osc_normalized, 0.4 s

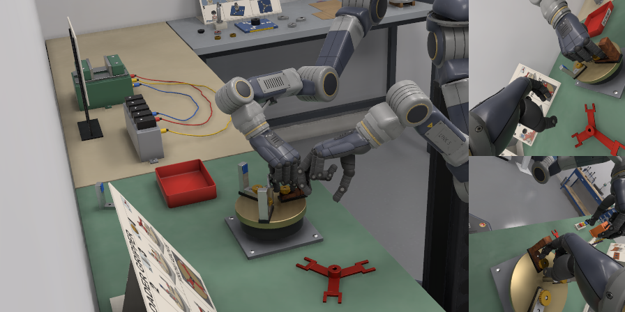R 480 171 960, 0 0 -100, -58 82 0, 3, tips 4 33 125, 27 58 126, 7 44 70, -10 41 62, -22 41 56. L 470 360 1042, 33 13 -93, -83 51 -23, 42, tips 15 -18 125, 24 -76 125, 6 -75 125, -10 -40 66, -21 -39 59. Base. Camera 921 1373 1673, -24 -87 -44, -95 30 -8

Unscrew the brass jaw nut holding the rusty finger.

[0.000, 0.000, 0.000, 0.000, 0.000, 0.000, 0.84, -0.044, -0.101, 0.009, 0.031, 0.089, 0.021, 0.000, 0.000, 0.000, 0.000, 0.000, 0.000, 0.000, 0.000, 0.000, 0.000, 0.000, 0.000, 0.000, 0.000, 0.000, 0.12, 0.000, 0.000, 0.000, 0.000, 0.000, 0.000, 0.000, 0.000, 0.000, 0.000, 0.000, 0.000, 0.000, 0.000, 0.000, 0.000, 0.000, 0.000]
